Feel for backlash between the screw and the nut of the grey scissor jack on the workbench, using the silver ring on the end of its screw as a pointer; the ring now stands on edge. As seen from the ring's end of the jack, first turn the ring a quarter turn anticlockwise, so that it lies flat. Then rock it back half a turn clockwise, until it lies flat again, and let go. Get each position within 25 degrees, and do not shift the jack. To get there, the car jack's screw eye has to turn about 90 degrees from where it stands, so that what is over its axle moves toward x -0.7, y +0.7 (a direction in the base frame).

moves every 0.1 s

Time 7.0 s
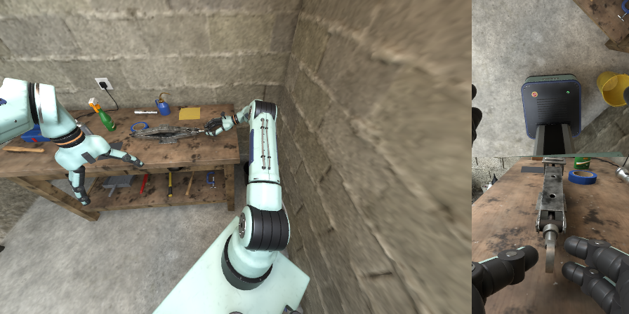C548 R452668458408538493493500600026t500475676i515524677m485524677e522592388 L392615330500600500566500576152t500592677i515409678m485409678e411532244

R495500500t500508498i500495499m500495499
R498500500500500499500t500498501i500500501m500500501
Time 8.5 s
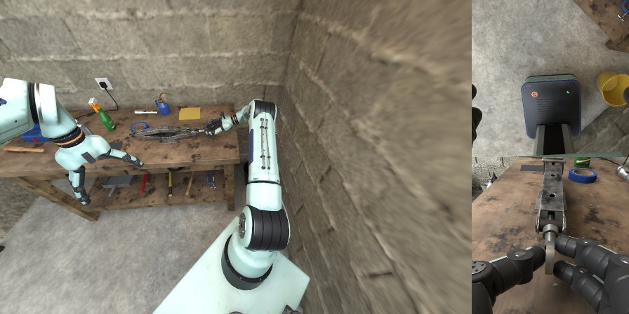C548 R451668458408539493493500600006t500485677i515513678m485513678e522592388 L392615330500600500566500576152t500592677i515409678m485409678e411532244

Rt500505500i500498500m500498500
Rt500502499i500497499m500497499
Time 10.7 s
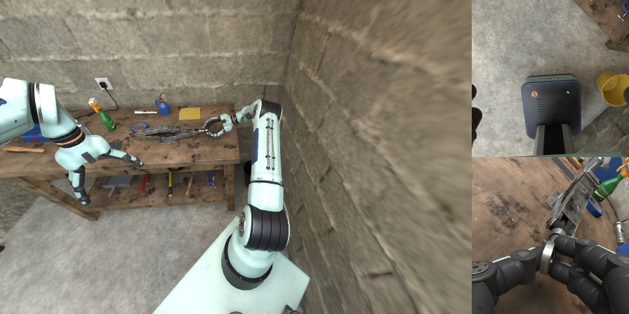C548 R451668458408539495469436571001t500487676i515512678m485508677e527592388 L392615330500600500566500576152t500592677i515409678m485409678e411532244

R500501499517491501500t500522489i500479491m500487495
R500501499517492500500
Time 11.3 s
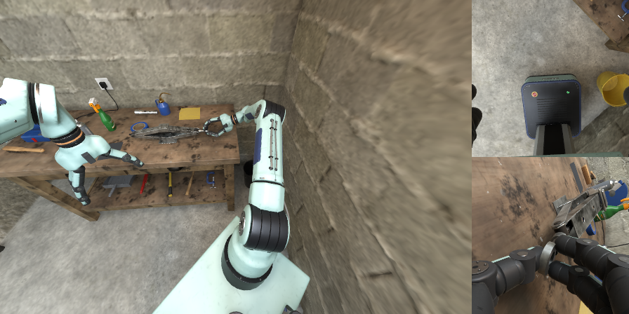C548 R451667458408538495463415538002t500486677i515514679m485508676e530593388 L392615330500600500566500576152t500592677i515409678m485409678e411532244

R500502499517492500500
R499502499517492500500
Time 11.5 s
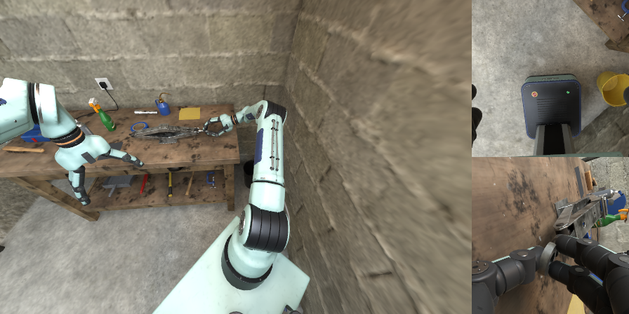C548 R451667457408538495462411525003t500486677i515514679m485508677e531593388 L392615330500600500566500576152t500592677i515409678m485409678e411532244

R499502499517492500500
R500502499515492499500
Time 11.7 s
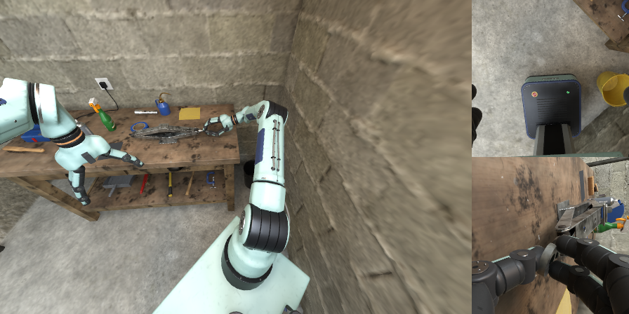C548 R451667457407537495462408512003t500486677i515515679m485509677e532594388 L392615330500600500566500576152t500592677i515409678m485409678e411532244

R500502499512493499500
R500502499509495499500
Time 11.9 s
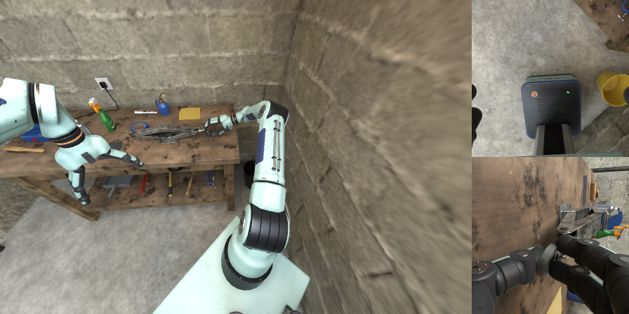C548 R451667457408538494462408502003t500486677i515515679m485509677e533594388 L392615330500600500566500576152t500592677i515409678m485409678e411532244

R500502500506496499500
R500502500504497499500i500474488m500488495
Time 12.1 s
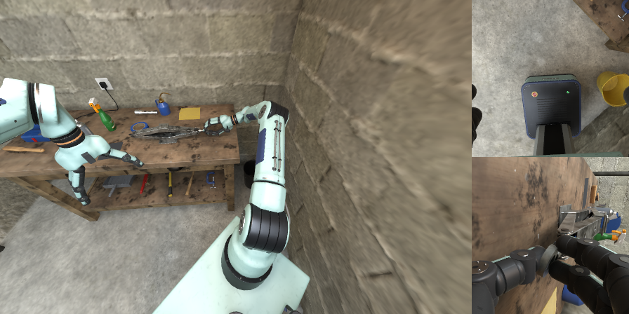C548 R451667457408538494462407497003t500486677i515515679m485509677e533594388 L392615330500600500566500576152t500592677i515409678m485409678e411532244

hold
hold
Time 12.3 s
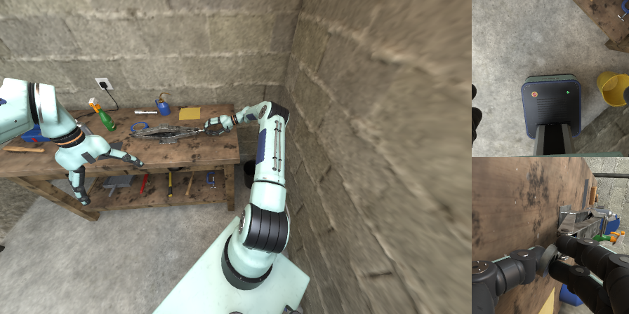C548 R451667457407537494463407496003t500486677i515515679m485509677e533594388 L392615330500600500566500576152t500592677i515409678m485409678e411532244

R500502500500499498500
hold
R500502499504497498500
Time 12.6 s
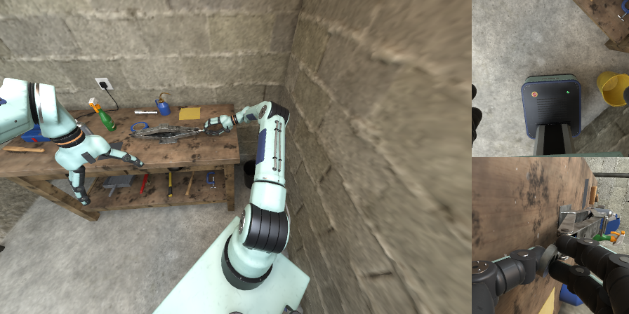C548 R451667457407537495463407496003t500486677i515515679m485509677e533594388 L392615330500600500566500575152t500592677i515409678m485409678e411532244

R500503499507496499500
R500503499509495499500
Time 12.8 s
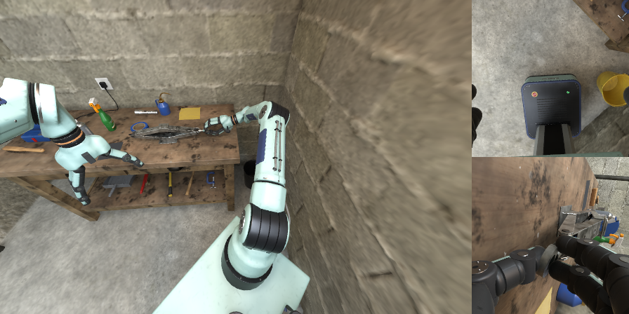C548 R451667457407537495463407490003t500486677i515515679m485509677e534594388 L392615330500600500566500575152t500592677i515409678m485409678e411532244

R500502499510494499500t500523488m500489497
R500503499509495498500
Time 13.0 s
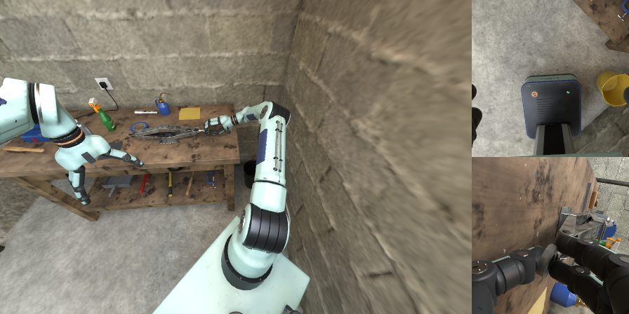C548 R451667457407537495464408483003t500486677i515515679m485509677e534595388 L392615330500600500566500576152t500592677i515409678m485409678e411532244

R500503499507496498500
R500503498505496498500
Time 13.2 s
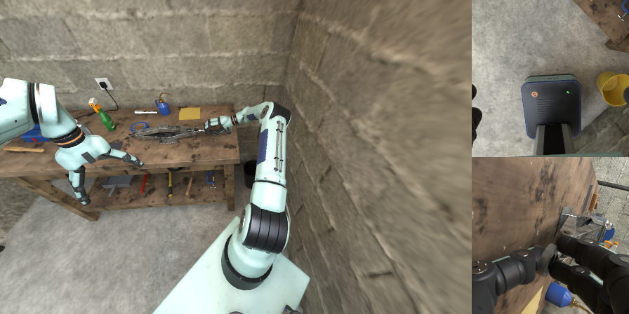C548 R450667457407537495465409477003t500486677i515515679m485509677e535595388 L392615330500600500566500576152t500592677i515409678m485409678e411532244

R500503499502497498500
hold
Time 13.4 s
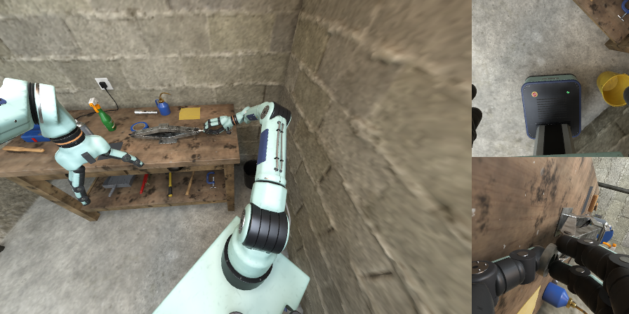C548 R451667457407537495465409475003t500486677i515515680m485509677e535595388 L392615330500600500566500576152t500592677i515409678m485409678e411532244

hold
R500503498498499497500
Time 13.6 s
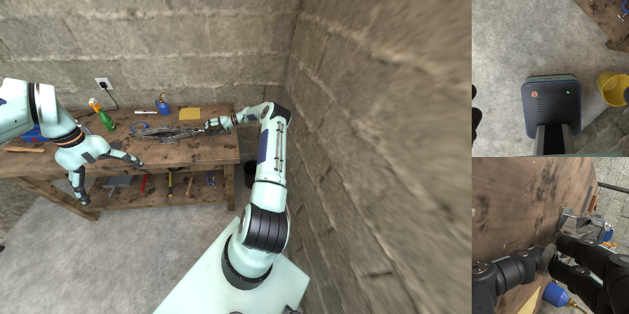C548 R451667457407537495465409476003t500486677i515515680m485509677e535595388 L392615330500600500566500576152t500592677i515409678m485409678e411532244

R500503499495500497500i500473487m500490497
R500503499491501497500
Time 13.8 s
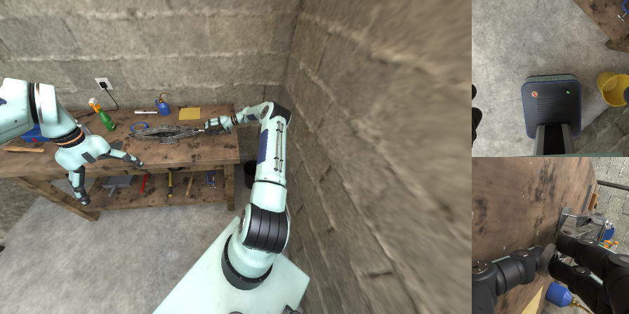C548 R451667457407537495465408481003t500486677i515514679m485509677e535595388 L392615330500600500566500576152t500592677i515409678m485409678e411532244

R500503499489503497500
R500502500486504496500
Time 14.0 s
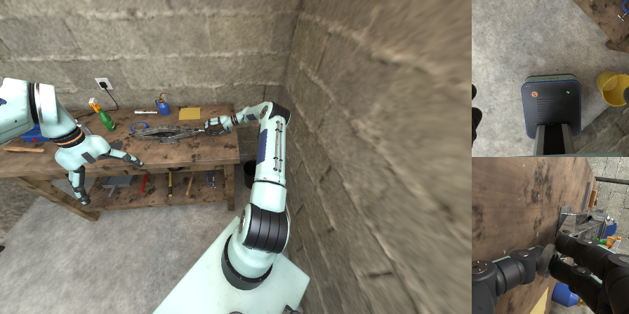C548 R451667457407537495464407490003t500487676i515514679m485510677e534595388 L392615330500600500566500576152t500592677i515409678m485409678e411532244

R500502500483506496500
R500503500481507497500
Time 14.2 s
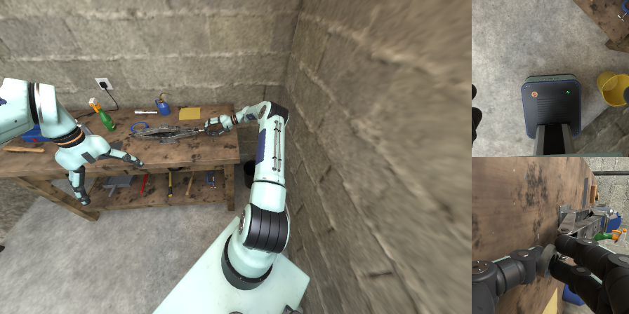C548 R450667457408538494462407503003t500487676i515513679m485510677e533594388 L392615330500600500566500576152t500592677i515409678m485409678e411532244

R501503500481507497500
R501503501482507497500
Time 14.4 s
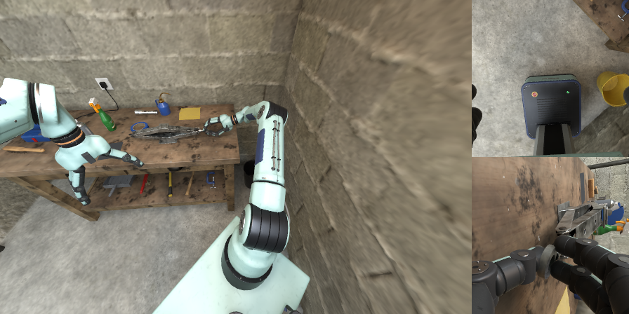C548 R450667457408538494462409517002t500487676i515513679m485511678e532594388 L392615330500600500566500575152t500592677i515409678m485409678e411532244

R501503501482507497500
R501502500481507497500
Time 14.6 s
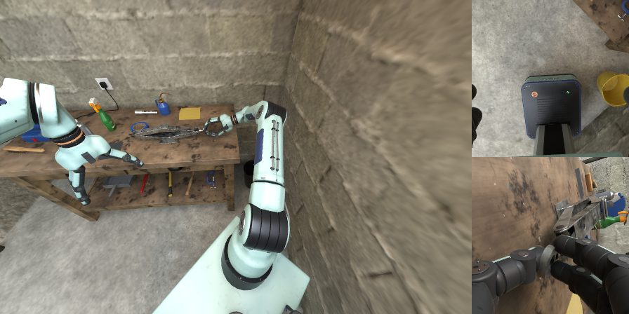C548 R450667457407537494462412530002t500487676i515512678m485511678e531594388 L392615330500600500566500575152t500592677i515409678m485409678e411532244

R501503501481508497500
R501503501481508497500i500477489m500487496
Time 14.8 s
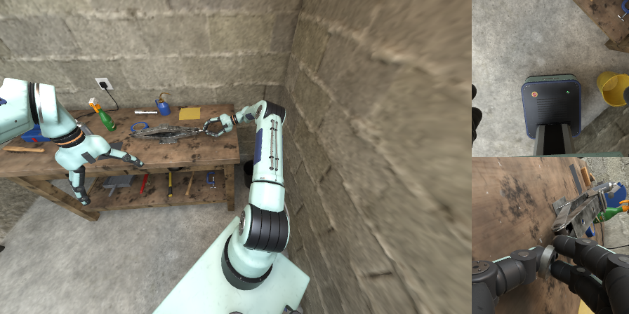C548 R450667457408538494464418544002t500487676i515512678m485511678e530594388 L392615330500600500566500575152t500592677i515409678m485409678e411532244

R502503500481508497500e491497501
R502502500481507497500
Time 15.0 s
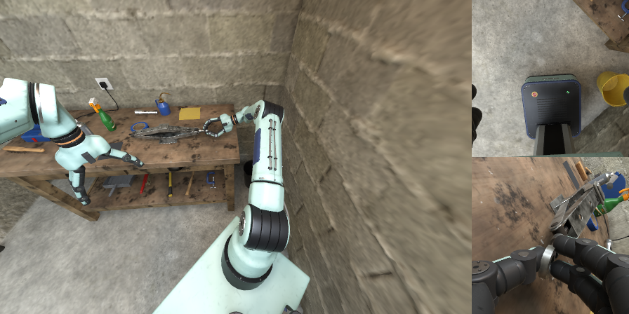C548 R451668457408538494466425556001t500487676i515512678m485510679e529593388 L392615330500600500566500575152t500592677i515409678m485409678e411532244

R502502500481507497500
R502502501481508497500
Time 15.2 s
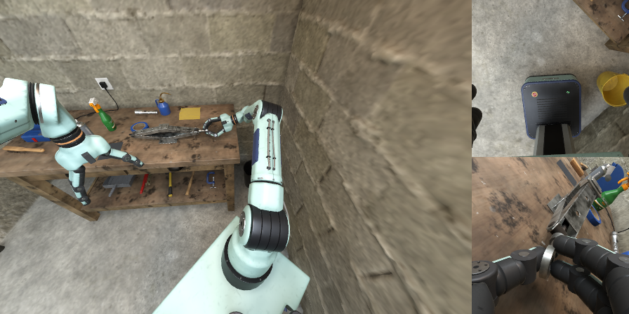C548 R451667458407537493468433567001t500488676i515512678m485510679e527593388 L392615330500600500566500575152t500592677i515409678m485409678e411532244

R502503501481508497500
R502502500481508497500
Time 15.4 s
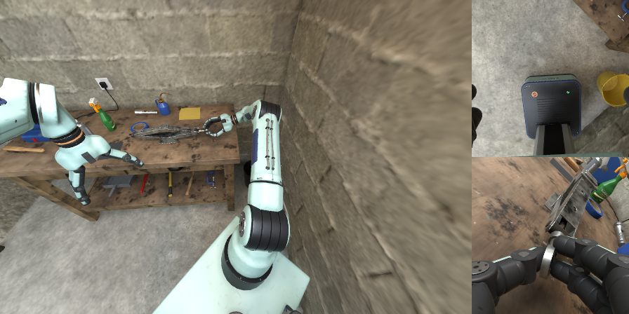C548 R451667458408538494472443577000t500488676i515512678m485510679e526593389 L392615330500600500566500575152t500592677i515409678m485409678e411532244

R502502500481508497500
R502502500482508497500
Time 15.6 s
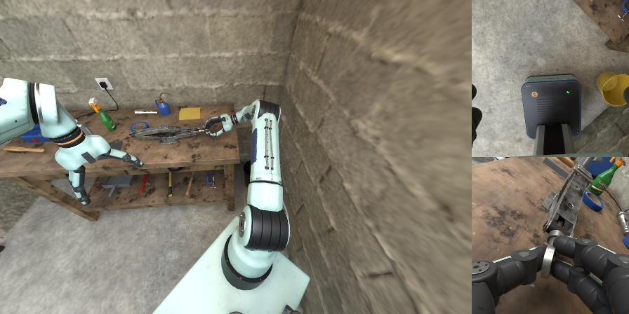C548 R451667458408538494476454585000t500488676i515512678m485510679e525592388 L392615330500600500566500575152t500592677i515409678m485409678e411532244

R502502500482507497500
R502502500481507497500m500487494
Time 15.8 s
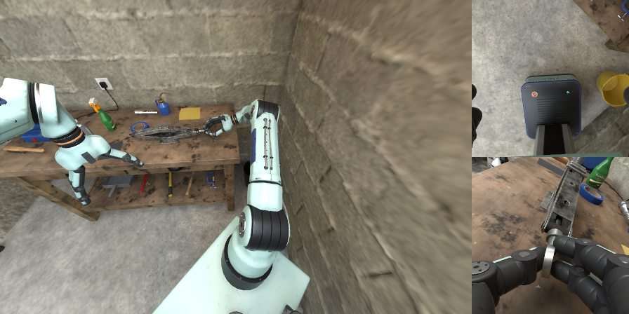C548 R451667458408538493479465592000t500489676i515512678m485510679e524592388 L392615330500600500566500575152t500592677i515409678m485409678e411532244

R502502500481508497500
R502502500481508498500
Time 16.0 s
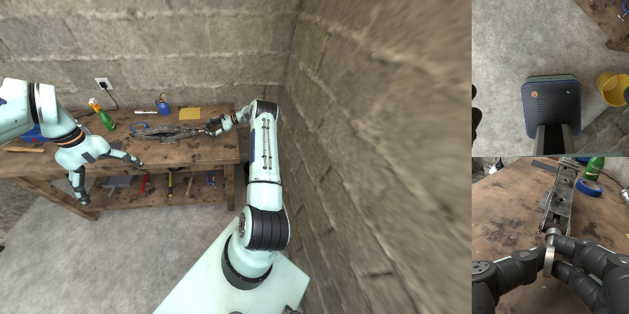C548 R451668458408538494484478596000t500489675i515512678m485510679e523592388 L392615330500600500566500576152t500592677i515409678m485409678e411532244

R502501500481508498500
R502502501481508498500
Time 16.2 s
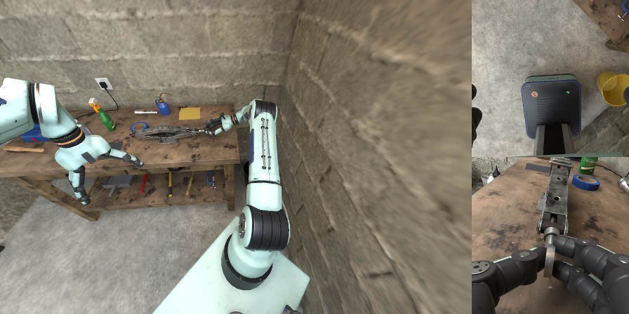C548 R451668458408538493489491599000t500489675i515512678m485510679e522592388 L392615330500600500566500576152t500592677i515409678m485409678e411532244

R502501501481508498500
R502501501481508498500
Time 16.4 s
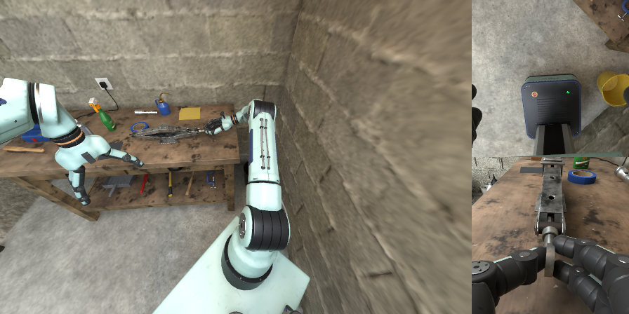C548 R451668458408538493495505600000t500489675i515511678m485510679e521592389 L392615330500600500566500576152t500592677i515409678m485409678e411532244

R502501501481508498500t500520490m500485494
R502501501482508498500
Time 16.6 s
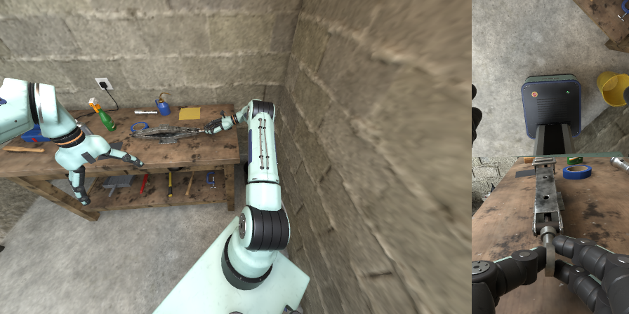C548 R451668458408539493500518598000t500489675i515511678m485511679e521592389 L392615330500600500566500576152t500592677i515409678m485409678e411532244

R502501500482508498500
R502501500481508498500
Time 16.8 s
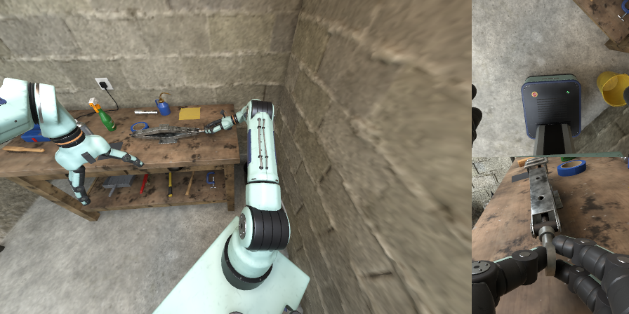C548 R451668458408539493506530595000t500490675i515511678m485511680e520592389 L392615330500600500566500576152t500592677i515409678m485409678e411532244

R502501501481508498500i500479490m500484492
R502501501482509498500
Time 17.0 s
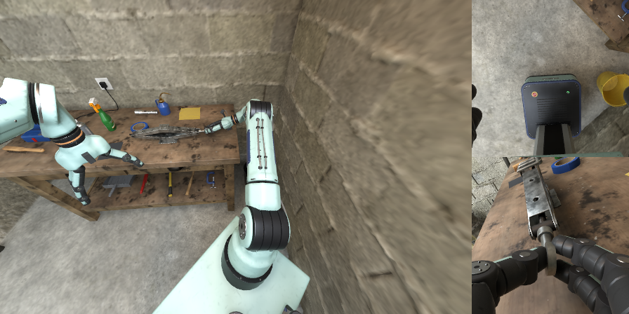C548 R451668458408539493511542590000t500490675i515510678m485511679e519592389 L392615330500600500566500576152t500592677i515409678m485409678e411532244

R502501501482509499500
R502500501481508499500
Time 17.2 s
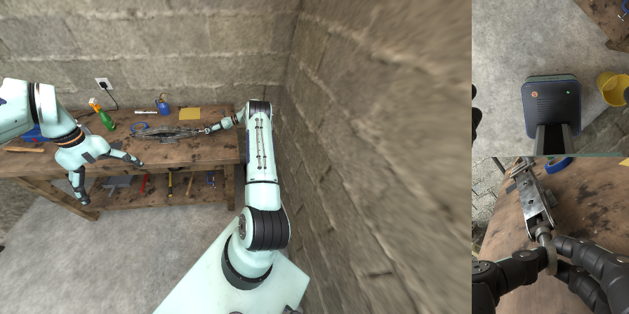C548 R452668458408539493516553583000t500490675i515510678m485511679e518592389 L392615330500600500566500576152t500592677i515409678m485409678e411532244

R502500501481508498500
R502501501481509498500
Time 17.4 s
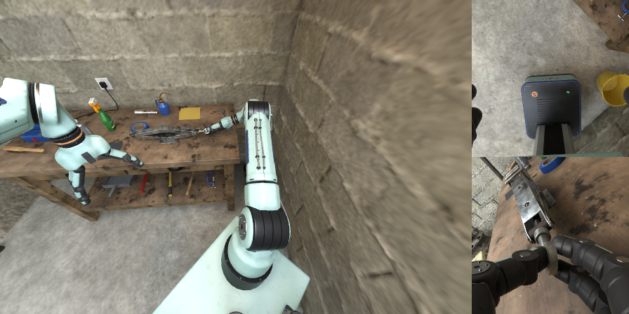C548 R452668458408539493521564574000t500490675i515510678m485511679e517592389 L392615330500600500566500576152t500592677i515409678m485409678e411532244

R502501500481509498500t500518491m500482492
R502501500482509498500
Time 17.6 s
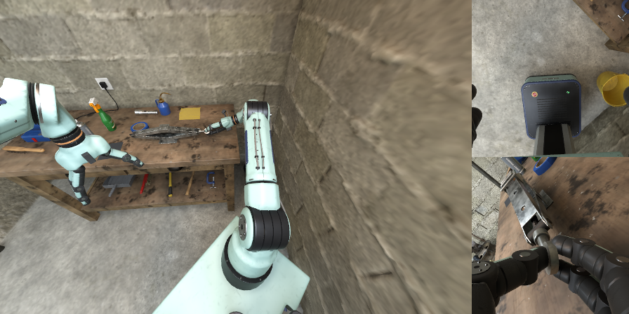C548 R452668458408539493525573564000t500490675i515510678m485512680e516592389 L392615330500600500566500576152t500592677i515409678m485409678e411532244

R502501501482509498500
R502501500481509498500
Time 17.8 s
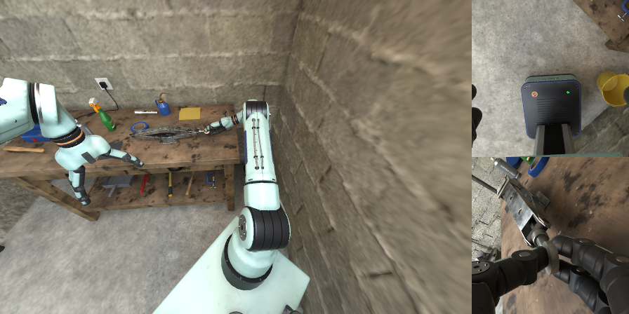C548 R452669458408538493529580552000t500489675i515510678m485512680e515592389 L392615330500600500566500576152t500592677i515409678m485409678e411532244

R502501500481509498500
R501501501482509498500
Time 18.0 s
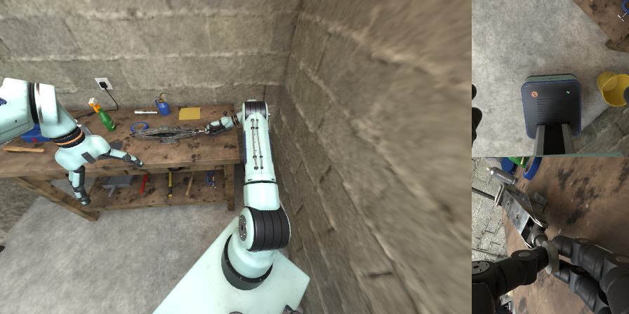C548 R452669457408538493532586539000t500489675i515510678m485512680e515592389 L392615330500600500566500576152t500592677i515409678m485409678e411532244

R501501501482509498500
R501501500482509497500
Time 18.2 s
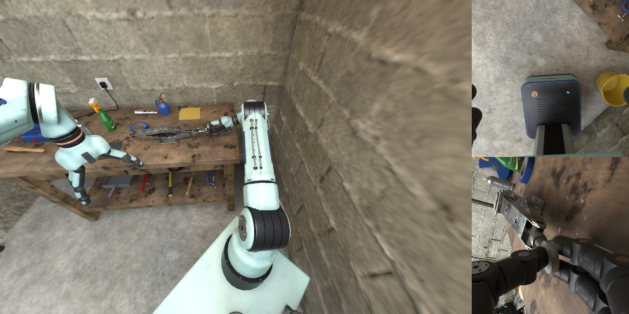C548 R452669457408538493535590526000t500488675i515510678m485512680e514593389 L392615330500600500566500576152t500592677i515409678m485409678e411532244

R501501500482509497500e491496499
R501501500482509497500
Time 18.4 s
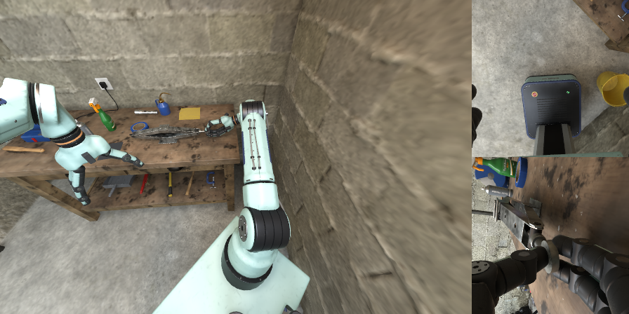C548 R452669457408538493537592512000t500488675i515510678m485512680e513592389 L392615330500600500566500576152t500592677i515409678m485409678e411532244

R501501500482508497500m500481491
R501501500484508498500
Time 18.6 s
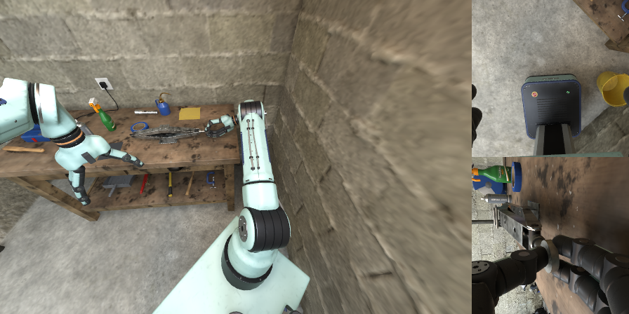C548 R452669457408538492538592499000t500488676i515510678m485512679e511593389 L392615330500600500566500576152t500592677i515409678m485409678e411532244

R501501500487507498500
R501501500490505497500
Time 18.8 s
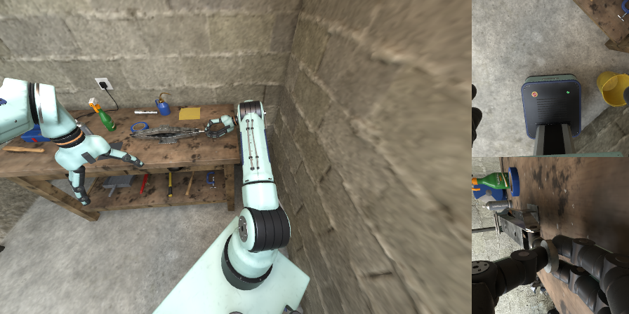C548 R452669457408537493538592489000t500488676i515510678m485511679e511593389 L392615330500600500566500576152t500592677i515409678m485409678e411532244

R501501500493504497500
hold
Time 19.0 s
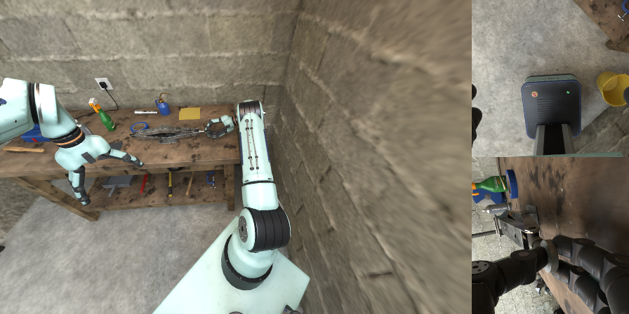C548 R452669457408538493538591484000t500488676i515510678m485511679e510593389 L392615330500600500566500576152t500592677i515409678m485409678e411532244

hold
Rt500515493i500485493m500486494
Rt500505498i500495498m500495498
Rt500499500i500501500m500501500
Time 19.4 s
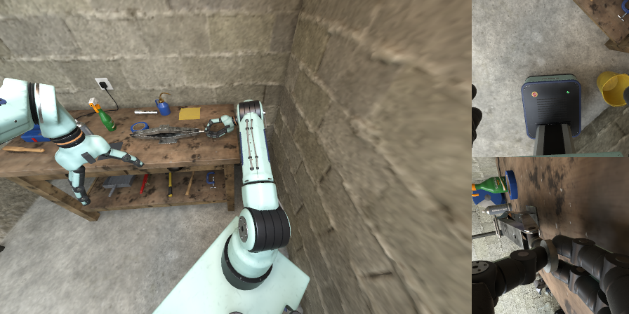C548 R453669457408538493539591484001t500487676i515510678m485511679e510592389 L392615330500600500566500576152t500592677i515409678m485409678e411532244

R500500500
R499500500499500499500t500499500i500501500m500501500
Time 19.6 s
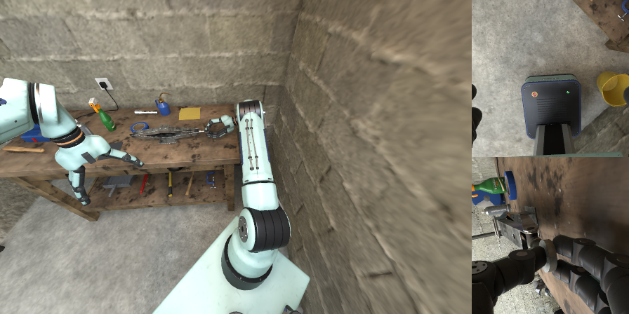C548 R453669457408539494539591484004t500486676i515511679m485512679e510592389 L392615330500600500566500576152t500592677i515409678m485409678e411532244

Ri500501500m500501500
R499500500500500500500t500497500i500503500m500503500
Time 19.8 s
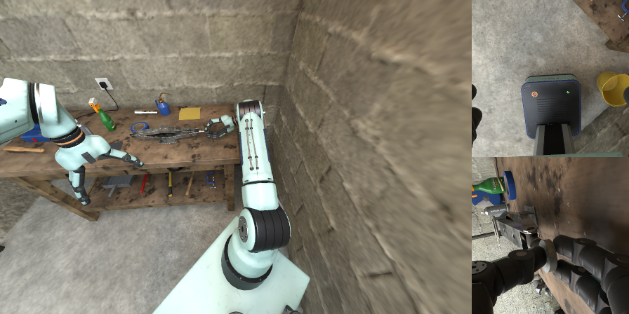C548 R453669457408539493540590483004t500486676i515511679m485513679e510592389 L392615330500600500566500576152t500592677i515409678m485409678e411532244

Rt500492500i500508500m500508499
Rt500490500
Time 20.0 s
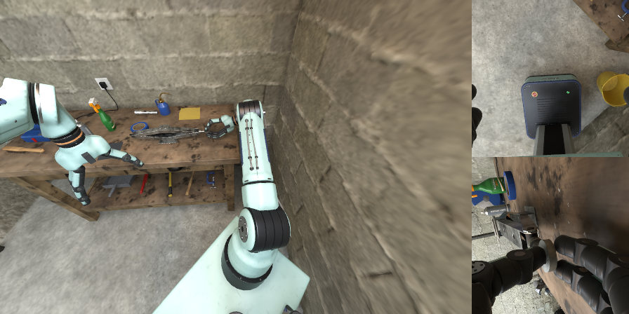C548 R453669457408539493539590484010t500483676i515514679m485516679e510592389 L392615330500600500566500576152t500592677i515409678m485409678e411532244

Rm500505499
Rt500498501m500501500
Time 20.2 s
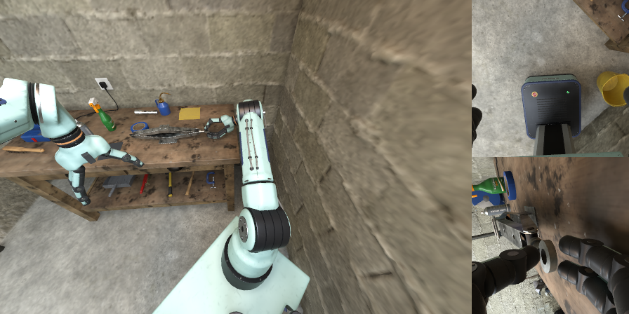C548 R452669457408539493539590484021t500476676i515519679m485520678e510592388 L392615330500600500566500576152t500592677i515409678m485409678e411532244

Rt500502501
Rt500501501i500503500m500502500
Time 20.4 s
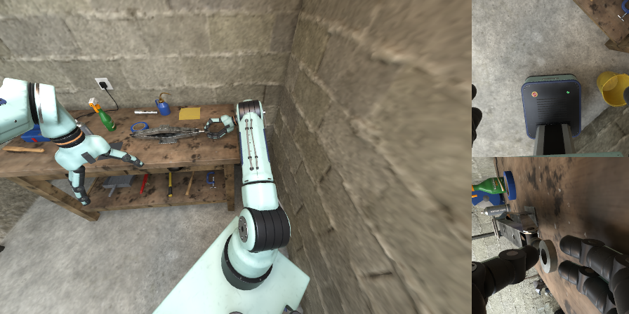C548 R452669457408539493539590484021t500477677i515519679m485520679e510592388 L392615330500600500566500576152t500592677i515409678m485409678e411532244

R502499500
R504498500i500502500m500501500
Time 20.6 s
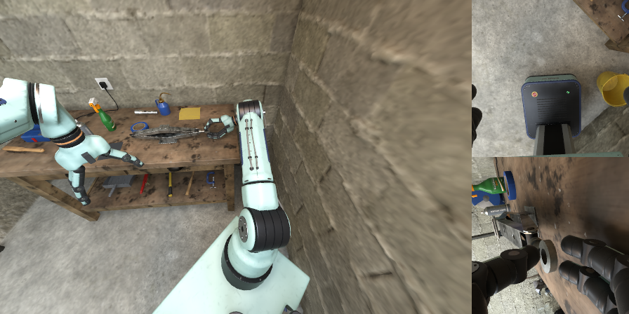C548 R453669457408539493539590484022t500477677i515521679m485521678e510592388 L392615330500600500566500576152t500592677i515409678m485409678e411532244

R508497500t500498500i500502500m500502500
R511497500t500499500i500501500m500501500
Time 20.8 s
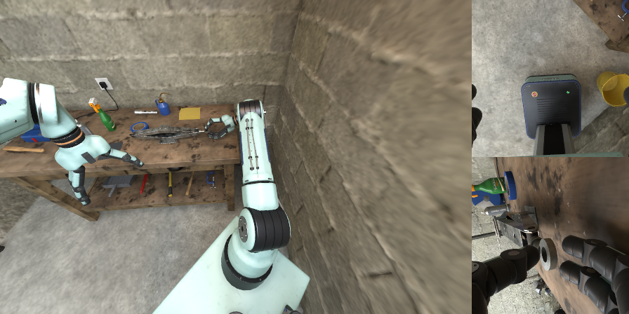C548 R454669457408539494539590484023t500477677i515522679m485522678e511591388 L392615330500600500566500576152t500592677i515409678m485409678e411532244

R514498501t500499500m500502500
R515499501m500501500
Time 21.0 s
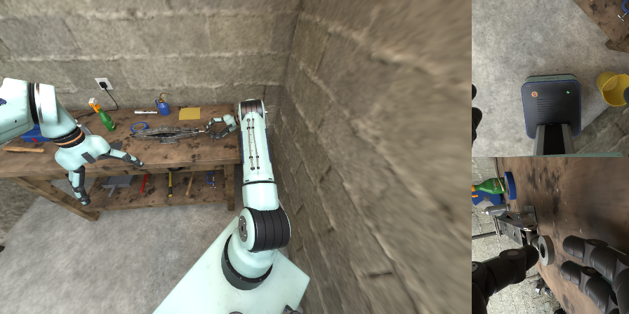C548 R457668457408539494540590484024t500476677i515523679m485523678e513591388 L392615330500600500566500576152t500592677i515409678m485409678e411532244

R516497501t500498500i500502500m500502500
R517494501t500499500i500501500m500500499
